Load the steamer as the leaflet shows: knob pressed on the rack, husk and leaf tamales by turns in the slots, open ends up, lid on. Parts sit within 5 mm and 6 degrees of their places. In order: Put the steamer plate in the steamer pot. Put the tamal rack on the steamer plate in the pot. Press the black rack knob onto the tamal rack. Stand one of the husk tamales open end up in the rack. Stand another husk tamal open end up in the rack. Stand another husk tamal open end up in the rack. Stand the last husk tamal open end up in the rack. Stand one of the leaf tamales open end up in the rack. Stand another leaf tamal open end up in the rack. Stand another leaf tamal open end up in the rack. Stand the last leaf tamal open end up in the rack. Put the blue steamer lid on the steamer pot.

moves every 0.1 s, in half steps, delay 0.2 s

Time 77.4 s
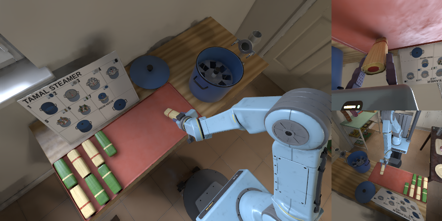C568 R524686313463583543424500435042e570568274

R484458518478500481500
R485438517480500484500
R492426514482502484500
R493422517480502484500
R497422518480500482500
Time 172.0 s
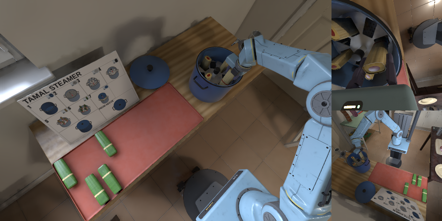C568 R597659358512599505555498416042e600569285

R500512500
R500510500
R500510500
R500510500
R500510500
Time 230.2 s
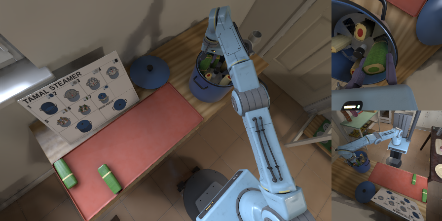C568 R557655380495599489403498524042e579614307

R502500499
R507500498
R507502496
R505506497
R500508500
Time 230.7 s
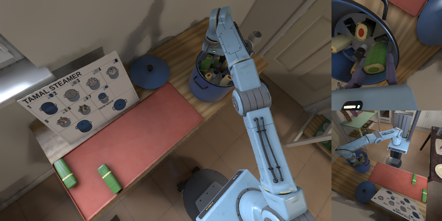C568 R558655380495599489403498523042e578611306

R500510500
R500510500
R498510499
R500510500
R500510500
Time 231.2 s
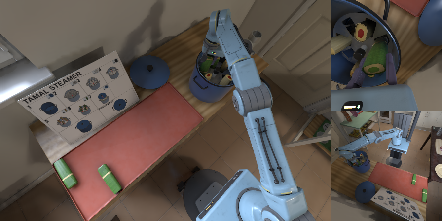C568 R558658380495599489403498524042e577611305

R500508500
R500512500
R500512500
R499510498
R499508498
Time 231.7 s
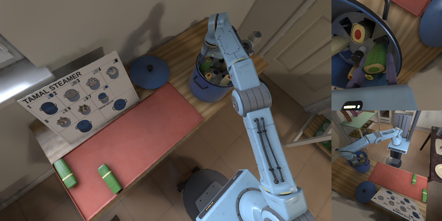C568 R558661380495599489403498523042e577611305

R500508500501500498500
R502510501
R500512500
R500510500
R500510500
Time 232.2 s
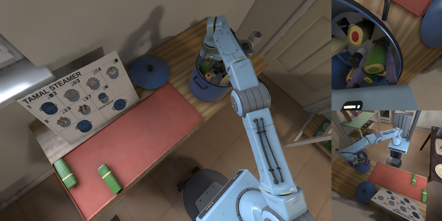C568 R558664380496599490403498523042e576611305

R500510500
R500510500
R500508500
R500510500
R500510500
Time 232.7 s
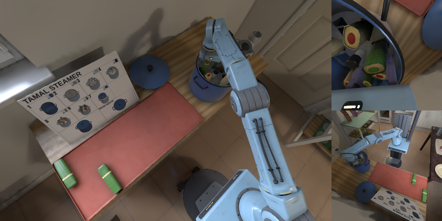C568 R558667380496599490403498523042e576611305

R500510500
R500510500
R500510500
R500510500
R500510500
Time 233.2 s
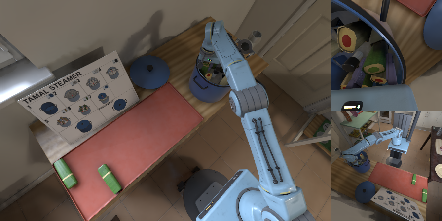C568 R558670380496599490403498523042e575612305

R500510500
R500508500
R501508498
R501510498
R500510500
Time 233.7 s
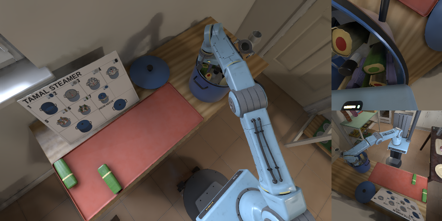C568 R558673380496599490403498523042e575613305

R500500500
hold
hold
hold
hold
